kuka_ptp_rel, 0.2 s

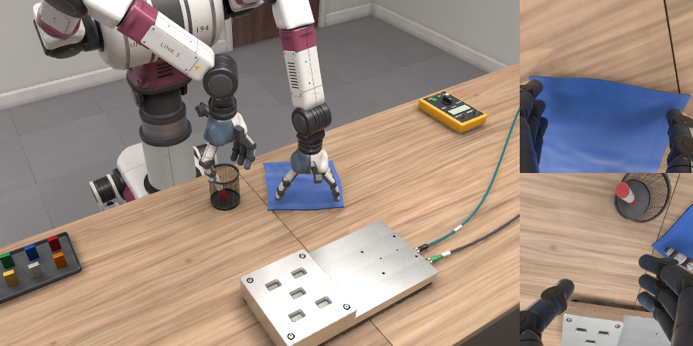R joints 137 3 43 99 -46 -50 -42, 506 -20 203, 0 0 -100, -26 97 0, 70, tips 0 -45 145, 23 43 147, 0 43 146, -23 42 147. L joints 128 -9 0 102 13 -18 60, 525 201 41, 0 1 -100, -42 -91 -1, 126, tips 0 76 145, 23 -74 146, 0 -74 146, -23 -74 147. Torso joints 182. Camera 1339 -414 920, -68 39 -62, 51 86 -1

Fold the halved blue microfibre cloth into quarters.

R: PTP_REL {A1 -3.10, A2 3.10, A3 4.49, A4 -0.12, A5 -6.08, A6 -3.82, A7 3.88}
R: GRIP(70.2)
L: PTP_REL {A1 0.16, A2 0.07, A3 -0.01, A4 0.01, A5 -0.03, A6 -0.09, A7 -0.04}
L: GRIP(125.9)
SET_torso({t1 -0.9})
